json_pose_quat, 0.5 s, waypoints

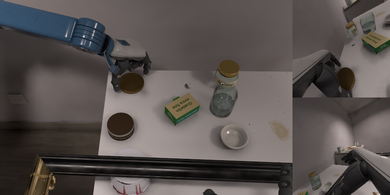R 660 -485 221, 66 53 -53, 75 -54 38, 136, tips 21 -15 175, 30 148 177, 6 149 178, -18 150 173, -40 147 146. L 794 26 31, 0 0 -100, -99 11 0, 74, tips 21 -1 177, 21 -132 178, 9 -62 105, -14 -57 94, -30 -55 85. Camera 366 -483 790, 42 43 -80, 71 -70 0
{"right": {"position": [0.660, -0.485, 0.221], "rotation": [0.051, -0.734, -0.475, -0.484], "gripper": 0.136, "thumb": [0.021, -0.015, 0.175], "index": [0.030, 0.148, 0.177], "middle": [0.006, 0.149, 0.178], "ring": [-0.018, 0.150, 0.173], "little": [-0.040, 0.147, 0.146]}, "left": {"position": [0.794, 0.026, 0.031], "rotation": [0.000, 0.669, -0.743, -0.003], "gripper": 0.074, "thumb": [0.021, -0.001, 0.177], "index": [0.021, -0.132, 0.178], "middle": [0.009, -0.062, 0.105], "ring": [-0.014, -0.057, 0.094], "little": [-0.030, -0.055, 0.085]}}

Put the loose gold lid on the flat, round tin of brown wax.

{"left": {"position": [0.793, 0.027, 0.016], "rotation": [0.000, 0.669, -0.743, 0.001], "index": [0.021, -0.131, 0.178], "ring": [-0.014, -0.057, 0.093], "little": [-0.030, -0.055, 0.084]}}
